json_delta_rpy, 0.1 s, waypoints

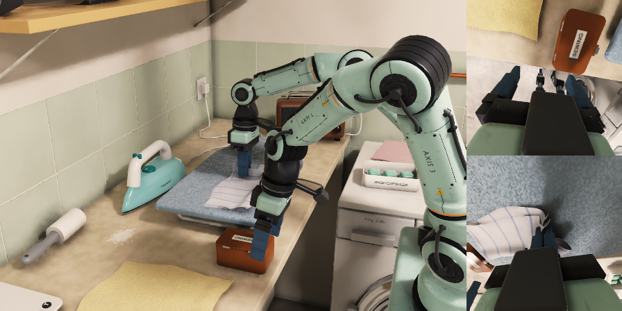R 516 -228 98, 0 5 -100, -2 -100 -5, 7. L 340 119 103, 17 1 -99, 0 -100 -1, 94. Camera 64 986 654, 34 -86 -37, -93 -37 -1

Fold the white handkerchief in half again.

{"right": {"position": {"x": 0.7, "y": 13.6, "z": 24.7}, "rotation": {"roll": 0.4, "pitch": 0.2, "yaw": -0.2}, "grip": 0.05}, "left": {"position": {"x": 0.1, "y": 0.3, "z": 0.0}}}
